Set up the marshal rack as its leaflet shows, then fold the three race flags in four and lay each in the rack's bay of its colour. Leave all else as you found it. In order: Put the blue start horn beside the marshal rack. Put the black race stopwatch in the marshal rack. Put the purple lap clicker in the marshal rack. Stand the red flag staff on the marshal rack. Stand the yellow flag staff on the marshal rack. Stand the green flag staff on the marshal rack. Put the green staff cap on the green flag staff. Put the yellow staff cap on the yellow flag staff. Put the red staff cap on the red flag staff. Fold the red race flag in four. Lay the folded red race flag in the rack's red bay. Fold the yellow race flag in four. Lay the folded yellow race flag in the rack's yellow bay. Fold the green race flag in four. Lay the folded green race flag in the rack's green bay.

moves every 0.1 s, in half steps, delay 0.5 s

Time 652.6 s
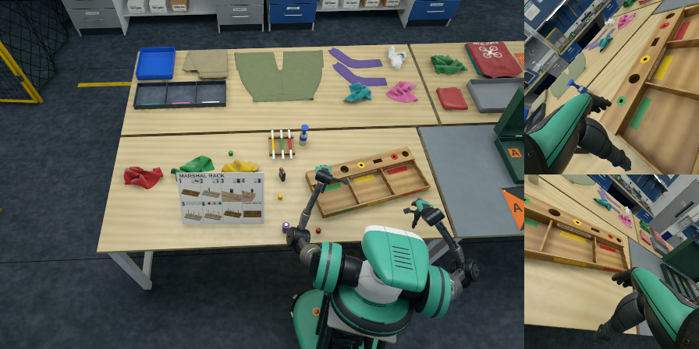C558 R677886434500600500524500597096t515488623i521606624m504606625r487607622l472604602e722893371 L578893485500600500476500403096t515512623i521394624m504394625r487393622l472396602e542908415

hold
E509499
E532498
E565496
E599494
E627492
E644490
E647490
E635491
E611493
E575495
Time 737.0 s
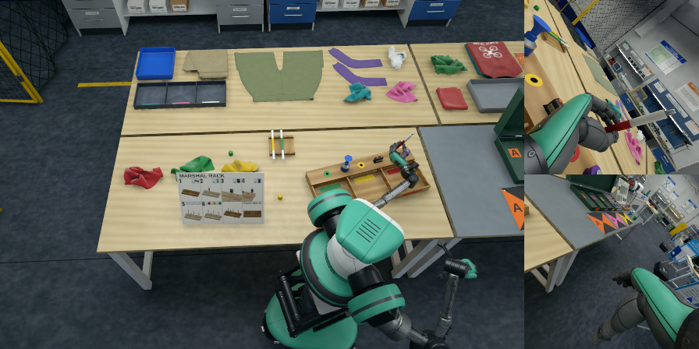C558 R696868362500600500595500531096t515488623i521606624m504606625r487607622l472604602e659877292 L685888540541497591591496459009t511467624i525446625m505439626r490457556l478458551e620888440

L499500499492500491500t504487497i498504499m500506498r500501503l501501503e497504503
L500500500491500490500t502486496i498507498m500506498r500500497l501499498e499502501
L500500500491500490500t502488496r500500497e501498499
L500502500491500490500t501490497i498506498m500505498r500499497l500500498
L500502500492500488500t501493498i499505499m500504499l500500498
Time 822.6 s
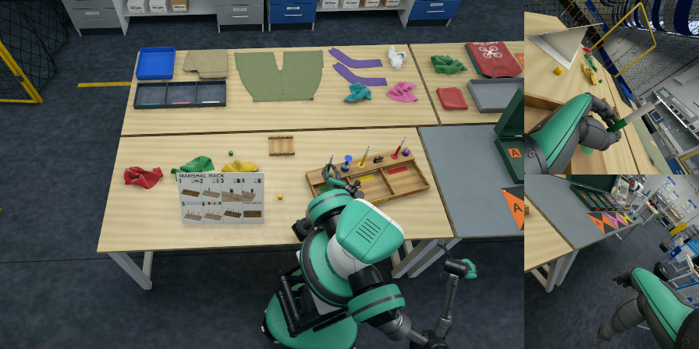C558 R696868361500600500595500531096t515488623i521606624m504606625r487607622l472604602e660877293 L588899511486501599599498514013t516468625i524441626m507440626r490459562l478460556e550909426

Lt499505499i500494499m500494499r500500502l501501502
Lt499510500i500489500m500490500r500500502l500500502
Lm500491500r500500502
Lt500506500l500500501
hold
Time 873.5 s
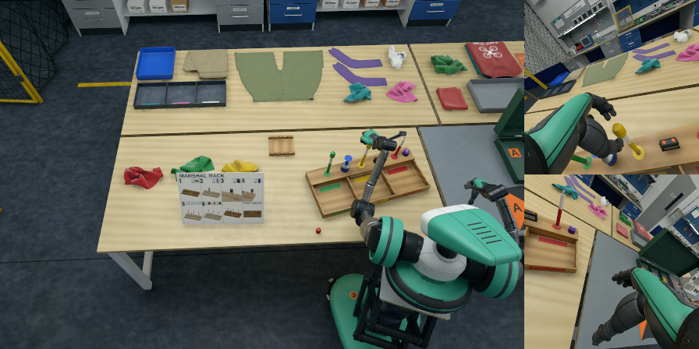C558 R740868453500600500530500595096t515488623i521606624m504606625r487607622l472604602e775877383 L636866526513597522546513412042t515482625i524424625m507425625r490460566l479460559e617886440

L474494472497506497500e391484492
L477498474495504497500e371474490
L476502470493504496500e409480486
L478502470493504494500e450492485
L471510463497506497500e442500466
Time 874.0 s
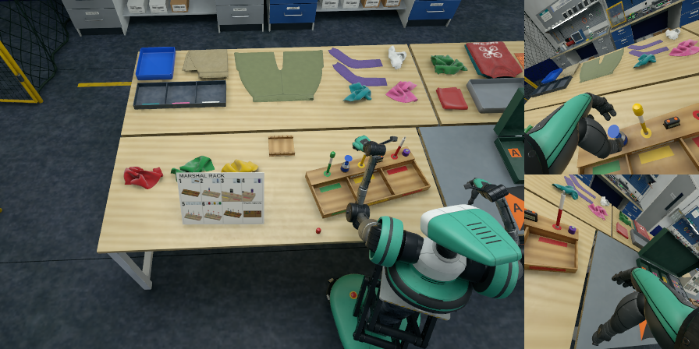C558 R740868452500600500530500595096t515488623i521606624m504606625r487607622l472604602e775877383 L624862511520597515540506408042t515482625i524424625m507425625r490460566l479460559e612888438

L456528449498510498500e416508436
L445542436498512498500e404512409
L441546434498514498500e409510395
L443546436498514498500e423506388
L446548441498514498500e453516391
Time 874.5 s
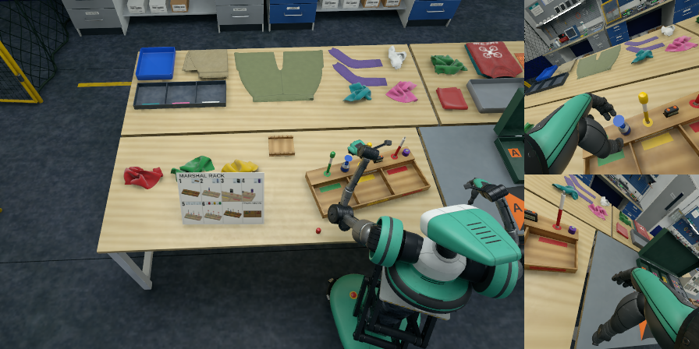C558 R740868453500600500530500595096t515488623i521606624m504606625r487607622l472604602e775877383 L619862504524597510536501407042t515482625i524424625m507425625r490460566l479460559e591885435

L446548441500514498500
L444550438500512498500
L443550436498512498500
L441550435498512500500
L443550436498514500500
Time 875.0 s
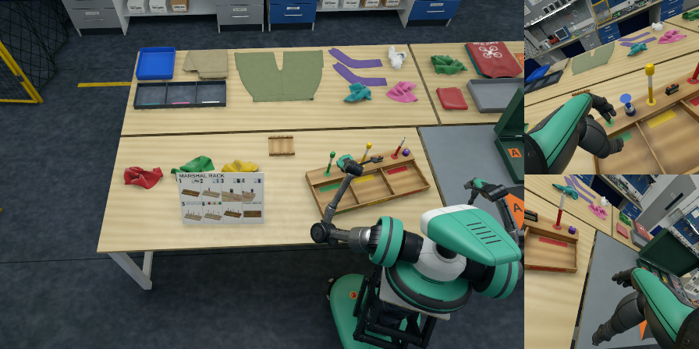C558 R740868452500600500530500595096t515488623i521606624m504606625r487607622l472604602e775877383 L605873488526596507526500403042t515482625i524424625m507425625r490460566l479460559e570887413

L447550437498514500500t500501500
L453552436500512500500
L460554434500510500500
L464558431500510500500i500499500m500499500
L467560429498510500500e535490409
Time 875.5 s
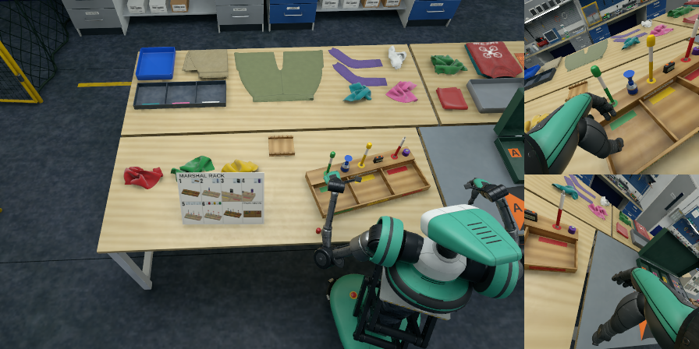C558 R740868453500600500530500595096t515488623i521606624m504606625r487607622l472604602e775877383 L591885472529596505515500401042t515482625i524424625m507425625r490460566l479460559e573897388

L466562431498510500500t500501500m500499500e527478408
L466560431498510502500e530478421
L468552440500508500500m500499500e535488444
L476542452500506500500
L482532463500504500500
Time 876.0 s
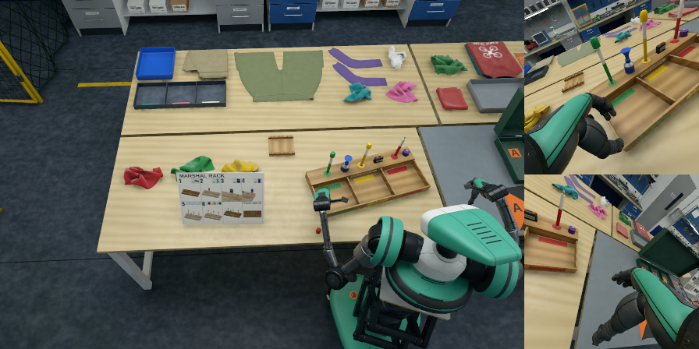C558 R740868453500600500530500595096t515488623i521606624m504606625r487607622l472604602e775877383 L580899455530596502505501400044t515482625i524424625m507424625r490460566l479460559e584901367

L484524472500504500500
L488516481
hold
hold
hold
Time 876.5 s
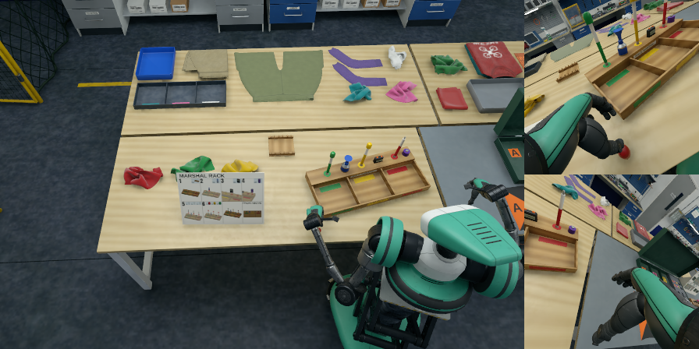C558 R740868452500600500530500595096t515488623i521606624m504606625r487607622l472604602e775877383 L572912440529596500498500400045t515483625i524423625m507423625r490460566l479460559e592897349

L502506492
L502514484
L501524478
L501528478m500501500e513488476
L501534486e507488477
L499534494t500499500e498486481
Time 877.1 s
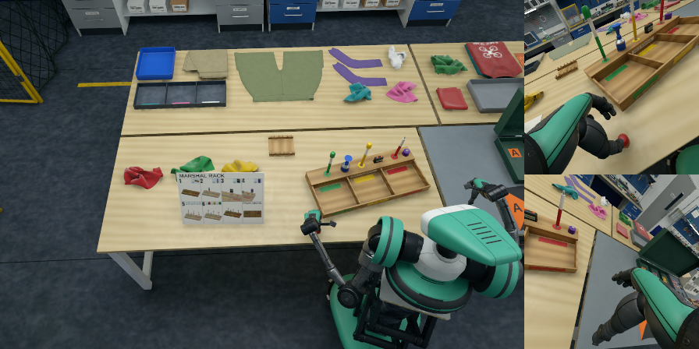C558 R740868453500600500530500595096t515488623i521606624m504606625r487607622l472604602e775877383 L570915437530596499496500400045t515483625i524423625m507423625r490460566l479460559e594897346

L498530498i500501500m500501500e495486485
L500524498e495486487
L502518498t500499500e499492494
L502514500
L500508500
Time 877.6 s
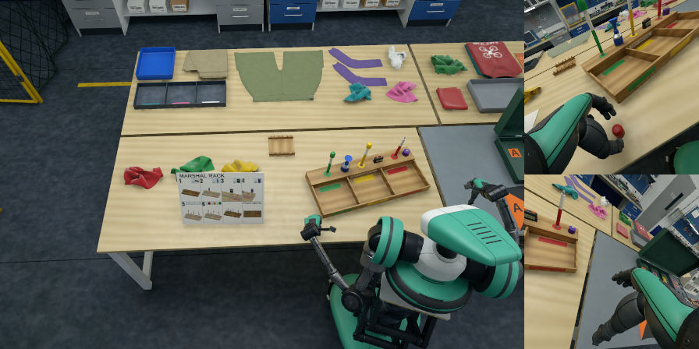C558 R740868452500600500530500595096t515488623i521606624m504606625r487607622l472604602e775877383 L571921432529596499496500400045t515483625i524423625m507423625r490460566l479460559e597895341

hold
hold
Lt500497500i500502500m500503500
Lt500491500i500508500m500509500
Lt500488500i500511500m500512500
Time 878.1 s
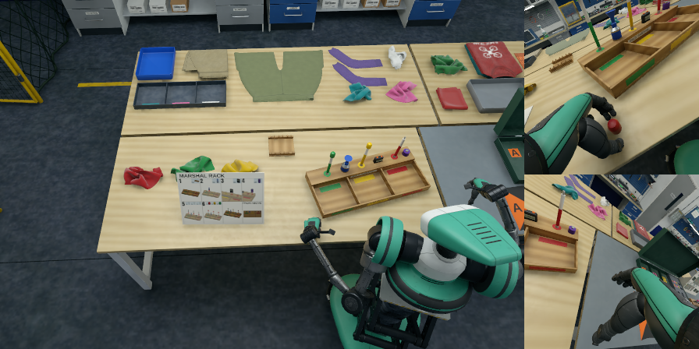C558 R740868452500600500530500595096t515488623i521606624m504606625r487607622l472604602e775877383 L571927432530596499496500400043t515482625i524424625m507424625r490460566l479460559e597893339

Lt500497499i500501500m500502499
Lt501485496i499506498m499507497r500500498l500500499
Lt500497500i500504500m500503500r500501500l500501501
Lt501492498i499505499m500505499r500500499l501500500
Lt502481494i499510498m500509497r500500498l501500498
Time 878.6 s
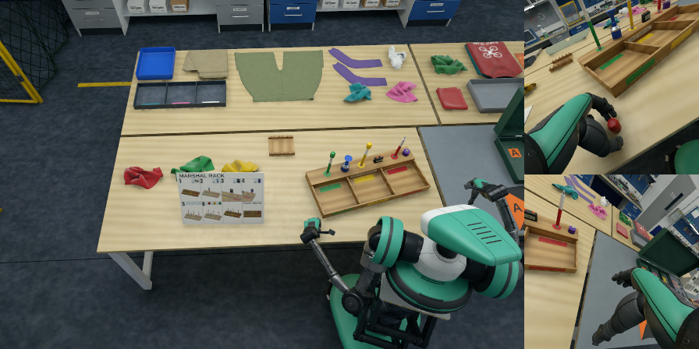C558 R740868452500600500530500595096t515488623i521606624m504606625r487607622l472604602e775877383 L571928432530596499496500400033t515477625i524429625m507430625r490460566l479460559e597893339

Lt504469486i498514495m499513493r500500497
Lt503474489i498513496m499512495r500500497
Lt502476491i498514496m499513495r500500497l500500498
Lt502479492i498514496r500500497l500500498
Lt502481493i499513497m500511496r500500497l500500498
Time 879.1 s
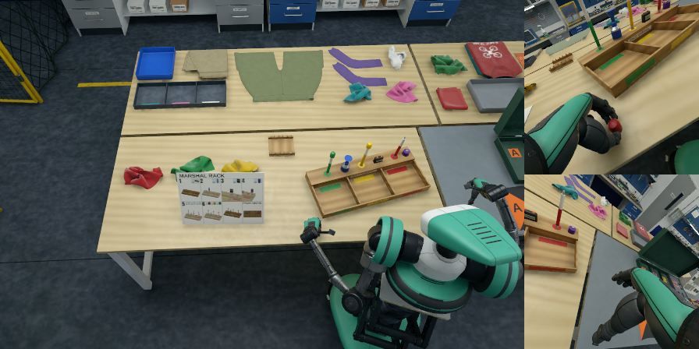C558 R740868452500600500530500595096t515488623i521606624m504606625r487607622l472604602e775877383 L571928432530596499496500400019t515469624i523434625m506436625r490460565l479461559e597893339

Lt502483494i499510497m500509496r500500497l501499498
L500494502t501487496i499508498m500507497l500499498
L500484502t501490497i499507498m500506498r500499497l500499498
L499472504t500491497i499506498m500505498l500500498
L499460506t501492497l500499498
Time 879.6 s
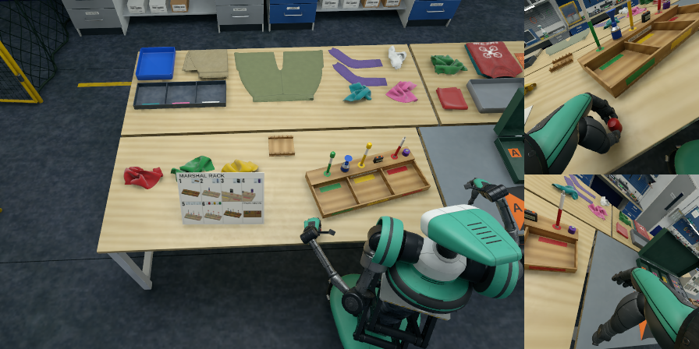C558 R740868452500600500530500595096t515488623i521606624m504606625r487607622l472604602e775877383 L571928432530596499496500400017t515467623i523434625m505437625r490460561l479461555e597893339

L503452515t501492498r499499499
L513444525t501490497
L526442541t501486496i499508498m500506498r499498499
L539440554t501484495
L547442564m500507497
